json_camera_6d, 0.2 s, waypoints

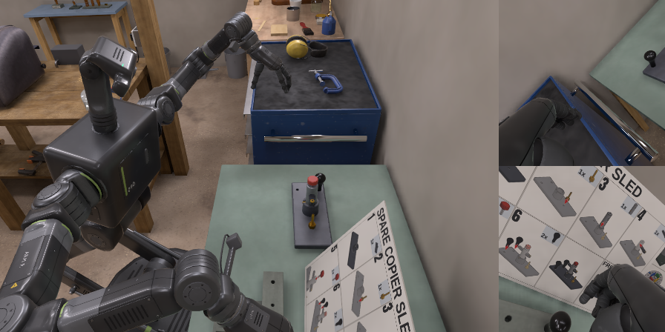R 36 331 639, 6 77 64, 94 16 -29, 29, tips 15 16 124, 15 77 125, 7 44 74, -10 41 66, -21 39 60. L 70 -270 1195, 5 77 64, -95 -15 26, 96, tips 15 12 123, 21 -106 124, 4 -106 125, -13 -107 122, -28 -104 102. Base. Camera 1617, -6 -77 -64
{"right": {"position": [0.036, 0.331, 0.639], "rotation": [0.326, -0.619, 0.714, 0.943, 0.164, -0.288], "gripper": 0.029, "thumb": [0.015, 0.016, 0.124], "index": [0.015, 0.077, 0.125], "middle": [0.007, 0.044, 0.074], "ring": [-0.010, 0.041, 0.066], "little": [-0.021, 0.039, 0.060]}, "left": {"position": [0.070, -0.270, 1.195], "rotation": [-0.297, 0.621, -0.725, -0.953, -0.151, 0.262], "gripper": 0.096, "thumb": [0.015, 0.012, 0.123], "index": [0.021, -0.106, 0.124], "middle": [0.004, -0.106, 0.125], "ring": [-0.013, -0.107, 0.122], "little": [-0.028, -0.104, 0.102]}, "base": [0.000, 0.000, 0.000]}

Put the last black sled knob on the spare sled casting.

{"right": {"position": [0.039, 0.340, 0.648], "rotation": [0.325, -0.618, 0.716, 0.944, 0.164, -0.286], "gripper": 0.028, "thumb": [0.015, 0.016, 0.124], "index": [0.015, 0.076, 0.125], "middle": [0.006, 0.044, 0.073], "ring": [-0.010, 0.041, 0.065], "little": [-0.021, 0.039, 0.060]}, "left": {"position": [0.070, -0.270, 1.195], "rotation": [-0.298, 0.622, -0.725, -0.953, -0.150, 0.263], "gripper": 0.096, "thumb": [0.015, 0.012, 0.123], "index": [0.021, -0.106, 0.124], "middle": [0.004, -0.106, 0.125], "ring": [-0.013, -0.107, 0.122], "little": [-0.028, -0.104, 0.102]}, "base": [0.000, -0.001, -0.001]}
